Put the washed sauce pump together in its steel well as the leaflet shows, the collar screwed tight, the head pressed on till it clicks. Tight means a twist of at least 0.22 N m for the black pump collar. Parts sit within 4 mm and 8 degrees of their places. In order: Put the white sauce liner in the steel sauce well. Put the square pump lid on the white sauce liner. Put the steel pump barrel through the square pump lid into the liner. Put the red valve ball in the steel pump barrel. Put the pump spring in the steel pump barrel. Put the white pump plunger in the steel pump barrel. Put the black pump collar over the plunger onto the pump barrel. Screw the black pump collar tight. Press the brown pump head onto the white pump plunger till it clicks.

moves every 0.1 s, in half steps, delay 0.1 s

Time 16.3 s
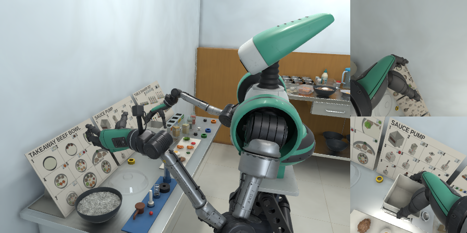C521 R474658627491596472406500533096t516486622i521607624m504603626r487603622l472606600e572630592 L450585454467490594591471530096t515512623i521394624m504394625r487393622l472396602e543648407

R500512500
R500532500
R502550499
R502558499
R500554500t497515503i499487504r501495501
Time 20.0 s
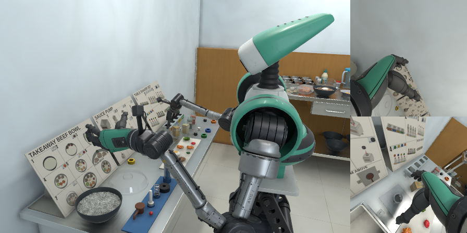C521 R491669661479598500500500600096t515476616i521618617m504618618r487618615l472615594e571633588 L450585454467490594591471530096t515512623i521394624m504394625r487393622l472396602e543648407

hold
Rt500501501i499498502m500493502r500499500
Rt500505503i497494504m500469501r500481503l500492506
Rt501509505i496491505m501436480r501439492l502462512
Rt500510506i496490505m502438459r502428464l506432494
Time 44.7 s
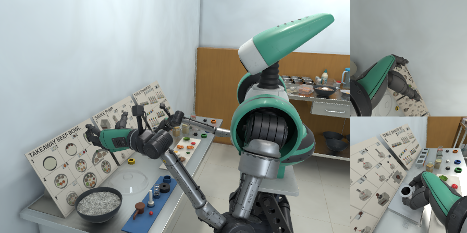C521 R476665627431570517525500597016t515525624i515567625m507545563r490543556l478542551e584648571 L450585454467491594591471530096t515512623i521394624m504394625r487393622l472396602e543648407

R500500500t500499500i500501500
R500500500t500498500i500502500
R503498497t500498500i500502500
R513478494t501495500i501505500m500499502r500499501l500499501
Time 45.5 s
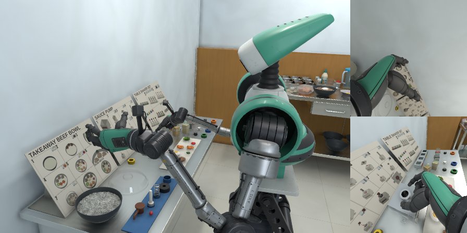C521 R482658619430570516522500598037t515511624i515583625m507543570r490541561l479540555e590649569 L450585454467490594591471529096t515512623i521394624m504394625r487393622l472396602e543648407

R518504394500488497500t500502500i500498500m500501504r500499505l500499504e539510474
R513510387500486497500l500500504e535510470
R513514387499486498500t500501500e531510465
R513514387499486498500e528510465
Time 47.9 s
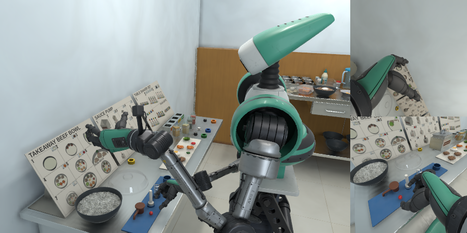C521 R485688491436574480470500595035t515513624i515581625m507544574r490540566l478539560e585655534 L450585454466490594591471530096t515512623i521394624m504394625r487393622l472396602e543648407

hold
R500500503
hold
R497502500t500503500i500497500
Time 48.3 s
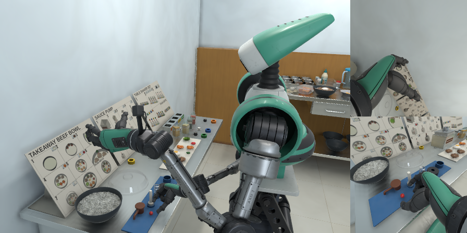C521 R484689491436574480470500595035t515513624i515581625m507544574r490540566l478539560e585655534 L450585454467490594591471530096t515512623i521394624m504394625r487393622l472396602e543648407

R489514496502500499500t500508500i500492500
R479528494t500512500i500488500
R475534493t500501500i500499500e466496501
R478532493t500505499i500496499m500500499r500500499l500500499e461496510
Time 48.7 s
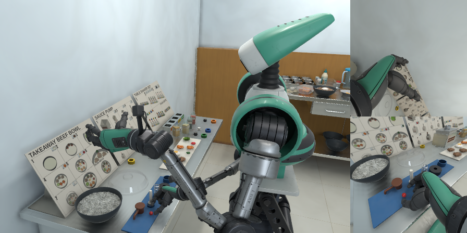C521 R481694490437575480470500595021t515522624i515572625m507544574r490540566l478539560e581654533 L450585454467490594591471530096t515512623i521394624m504394625r487393622l472396602e543648407

R487520498t500502500i500496500m499500500r500501500l501500500e474496510
Ri500497500r500501500
Rt500503501i500498501m500500501r500500501
Rt500502500i500499500r500499500
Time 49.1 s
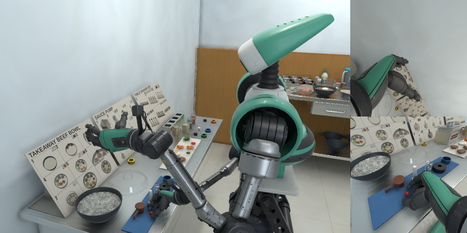C521 R479696489437575480470500595018t515524624i516570625m506544574r490541566l479539560e577654534 L450585454467490594591471530096t515512623i521394624m504394625r487393622l472396602e543648407

Rt500507499i500493499m500500498r500500498l500500498
Rm500500497r500500497
Rt500506499i500494499m500500497r500500497l500500497
Rt500504499i500496499m500500497r500500497
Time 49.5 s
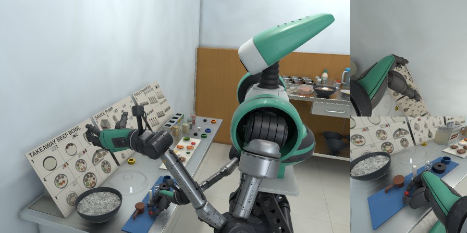C521 R479696489437575480470500595008t516530623i516563624m506544571r490540564l479539557e577654534 L450585454467490594591471530096t515512623i521394624m504394625r487393622l472396602e543648407

Rt499498501i499502501m500500503r500500503l500500502
Rt500500501i500500501
Rt500501501i500499501
Rt500504500i501496500
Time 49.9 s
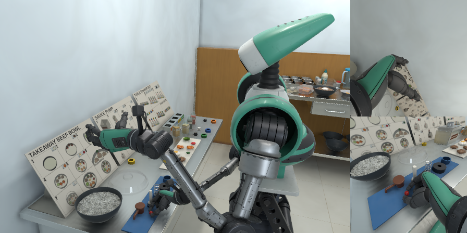C521 R479696489437575480470500595007t515531624i516563625m506544574r490540566l479539559e577654534 L450585454467490594591471530096t515512623i521394624m504394625r487393622l472396602e543648407

Rt499504500i500496500
Rt499504500i500495500
Rt500503499i500497499r500500499
Rt500507498i501494498m500500497r500500497l500500498
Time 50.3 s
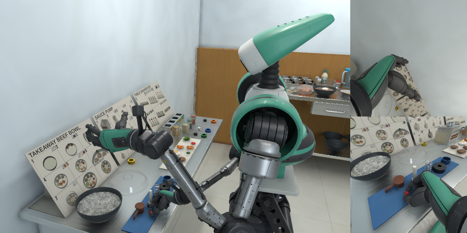C521 R479696489437575480470500595005t515533625i515560626m506544574r490540566l479539559e577654534 L450585454467490594591471530096t515512623i521394624m504394625r487393622l472396602e543648407

Rt500506498i501495498
Rt500505499m500500497r500500497l500500497
Rm500500497r500500497
Rm500500497l500501498
Rr500501498
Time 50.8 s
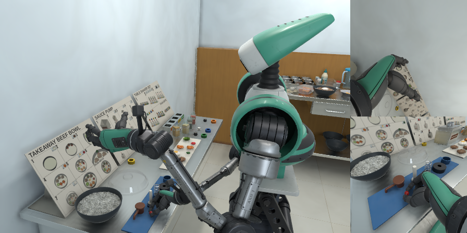C521 R479696489437575480470500595004t515533624i516560625m507544570r490540562l479539556e577654534 L450585454467490594591471530096t515512623i521394624m504394625r487393622l472396602e543648407

hold
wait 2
R497500500
R497502500
hold
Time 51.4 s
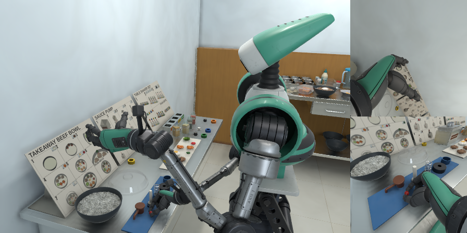C521 R479696489437575480470500595004t515533625i516560625m507544569r490541561l478540555e577654534 L450585454467490594591471530096t515512623i521394624m504394625r487393622l472396602e543648407

hold
R500466500
R500430503t500506499m500500499l501500499
R500402506t501507498i501494499r499501499
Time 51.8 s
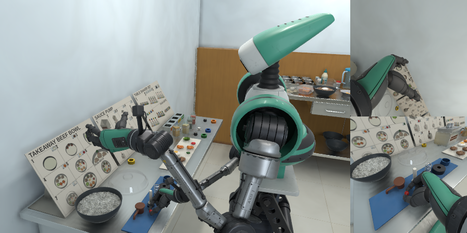C521 R479689490437575480470500595004t515533625i516560625m507544568r490541560l479540555e578654534 L450585454467490594591471530096t515512623i521394624m504394625r487393622l472396602e543648407

R499394511t501508497i501493498m500500498r499501498l500500498e494500508
R499388520i501492498m500500498e487498509
R498390531500504500500t501508498m500500498r500501498l500501499e485498508
R499394541m500500498l500501499e484496506
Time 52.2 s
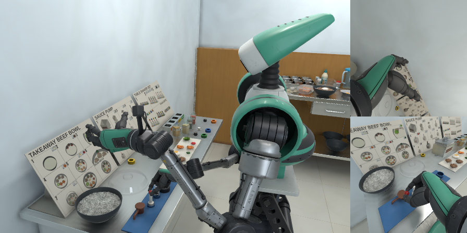C521 R479667494437575480470500595003t515534624i516560626m507544566r490542558l478541553e576654536 L450585454467490594591471529096t515512623i521394624m504394625r487393622l472396602e543648407

R498398549500504500500e482496507
R497406564501506502500e481496514
R498414574500506500500e482496521
R499426584500506500500
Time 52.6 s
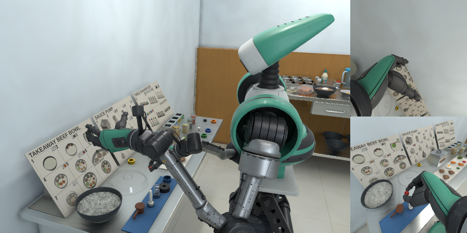C521 R479647507437575482473501596003t515534624i516560626m507544565r490543558l478541552e573653539 L450585454467490594591471529096t515512623i521394624m504394625r487393622l472396602e543648407

R497434593t501506498i501493498
R496448599501506502500t501507498
R496456605t501505499i501495499m500500501e497496545
R497466609500506500500t500505499m500500502r500499501l501499501e502496548
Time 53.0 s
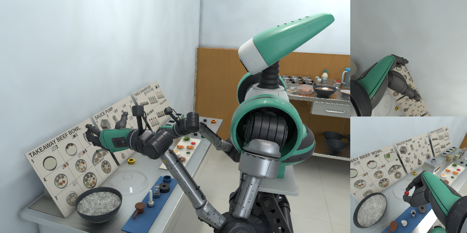C521 R478637524436575484476501597004t515534624i516560626m507544565r490543558l478541552e572653544 L450585454467490594591471529096t515512623i521394624m504394625r487393622l472396602e543648407

R498470610500506500500r500499502l501499502e507494547
R498474610500506500500i500495498m500500502e508494543
R497474612501506502500e507492542
R497474612501506502500e504492541
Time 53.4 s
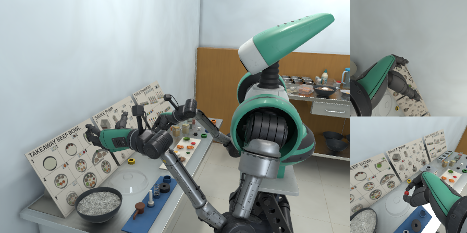C521 R478630550435575486480501598004t515533625i516560626m507544567r490542560l479540554e573651556 L450585454467490594591471530096t515512623i521394624m504394625r487393622l472396602e543648407

R498474610e503490540
R498474610500506500500e502488538
R498474610500506500500
R497474612500506500500
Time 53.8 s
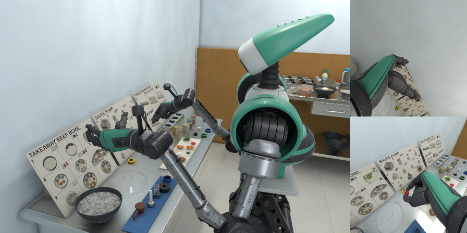C521 R477625570435575488483501599004t515533625i516560625m507544568r490542560l479540554e574650562 L450585454467490594591471530096t515512623i521394624m504394625r487393622l472396602e543648406

R497478612500506500500
R498480613501506502500
R500488612501506502500e502484538
R500504612t501507498i501494498e509486537
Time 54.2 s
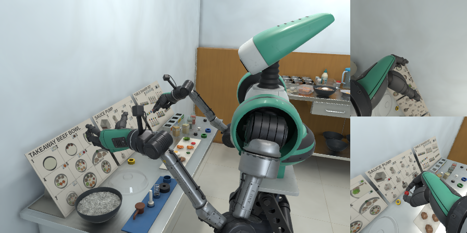C521 R477621594434575490486500599004t515533625i516560625m507544568r490542560l479540554e572646569 L450585454467490594591471530096t515512623i521394624m504394625r487393622l472396602e543648407

R497522609500506500500i501493498m500500499r500500499l500500499e514490528
R498546600t501508498i501492498m500500498
R500566588503506500500r500501498
R501586568503506500500m500500498l500501499
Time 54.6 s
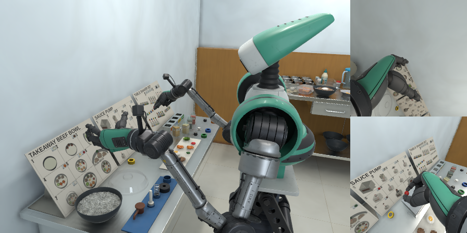C521 R476629618434575493489500599003t515534624i516560626m507544566r490542559l478540553e576644575 L450585454467491594591471530096t515512623i521394624m504394625r487393622l472396602e543648407

R499600551500506500500
R499610535500506500500
R500612521
R501606510e526514478
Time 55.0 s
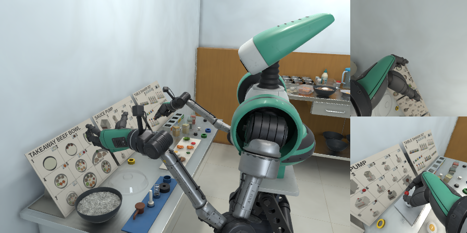C521 R476650627434575495492500600003t515534625i516560626m507544565r490542558l478541553e582647571 L450585454467491594591471530096t515512623i521394624m504394625r487393622l472396602e543648407

R500592503500502500500e520510483
R500556500
Rt501507498i501494498
R502502499t501506498m500500501
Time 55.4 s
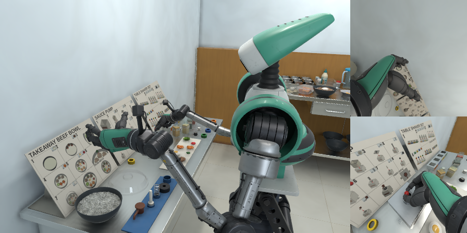C521 R476663627434575495493500600003t515534625i516560626m507544565r490542558l478541553e584649569 L450585454467491594591471530096t515512623i521394624m504394625r487393622l472396602e543648407

Rt501505499i501496499r500499501l501499501
Rm500500502r500499502
R500508500l501499502
R500516500m499500502
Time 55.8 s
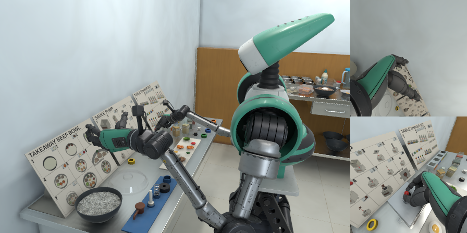C521 R476663627434575495493500600004t516534625i516560626m507544567r490541560l479540554e585649568 L450585454467490594591471530096t515512623i521394624m504394625r487393622l472396602e543648407

hold
R499504498
hold
R502500499
